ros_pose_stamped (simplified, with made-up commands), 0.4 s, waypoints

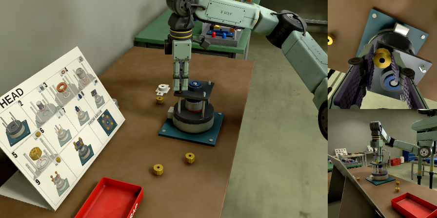R 684 -107 185, 0 0 -100, 38 -93 0, 26. Base. Camera 451 713 643, 28 -79 -55, -95 -32 -1
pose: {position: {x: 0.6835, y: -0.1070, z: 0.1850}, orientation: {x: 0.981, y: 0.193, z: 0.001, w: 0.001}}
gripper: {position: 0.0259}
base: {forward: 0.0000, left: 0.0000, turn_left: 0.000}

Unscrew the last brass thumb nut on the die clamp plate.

pose: {position: {x: 0.6830, y: -0.1060, z: 0.1834}, orientation: {x: 0.981, y: 0.192, z: 0.000, w: 0.001}}
gripper: {position: 0.0412}
base: {forward: -0.0005, left: -0.0004, turn_left: -0.001}
